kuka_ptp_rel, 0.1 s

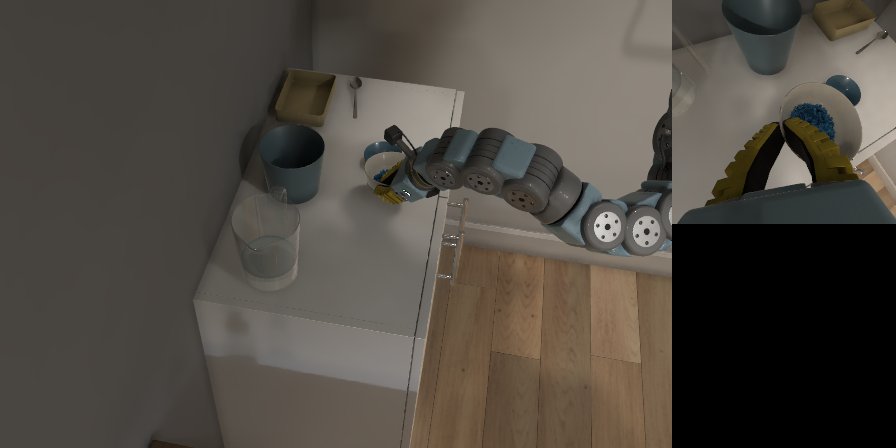R joints -81 6 -22 29 -71 -29 -1, 260 540 93, 53 36 -77, 76 -60 25, 2. Torso joints 338. Base. Camera -764 836 1158, 66 -13 -74, -19 -98 0

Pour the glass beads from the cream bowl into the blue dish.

PTP_REL {A1 2.51, A2 0.37, A3 -0.50, A4 -0.04, A5 1.47, A6 -0.43, A7 1.01}
GRIP(0.0)
